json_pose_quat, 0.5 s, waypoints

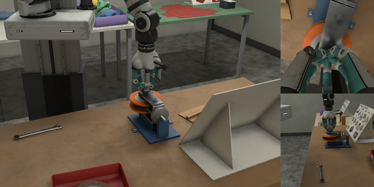R 332 437 132, 1 0 -100, -26 -96 -1, 0, tips 0 -8 144, 9 -3 145, 5 7 145, -4 7 145, -8 -2 145. Camera 1439 381 664, -89 3 -45, 3 100 1
{"arm": {"position": [0.332, 0.437, 0.132], "rotation": [0.003, -0.991, 0.133, -0.003], "gripper": 0.000, "thumb": [0.000, -0.008, 0.144], "index": [0.009, -0.003, 0.145], "middle": [0.005, 0.007, 0.145], "ring": [-0.004, 0.007, 0.145], "little": [-0.008, -0.002, 0.145]}}

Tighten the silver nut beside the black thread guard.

{"arm": {"position": [0.332, 0.437, 0.131], "rotation": [0.003, -0.991, 0.131, -0.003], "gripper": 0.024, "thumb": [0.000, -0.020, 0.147], "index": [0.020, -0.006, 0.147], "middle": [0.012, 0.016, 0.147], "ring": [-0.011, 0.016, 0.147], "little": [-0.020, -0.006, 0.147]}}
